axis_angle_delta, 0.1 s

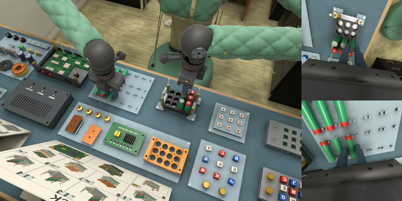R 783 -89 15, 0 1 -100, 0 100 1, 23. L 698 169 82, 0 0 -100, -100 0 0, 17. Base. Camera 1134 222 698, -47 -21 -86, -38 93 -1

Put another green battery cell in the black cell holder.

right position: 0.0 0.0 0.0
left position: 0.0 0.1 -0.1; gripper: 0.0
base: 0.0 0.0 0.0
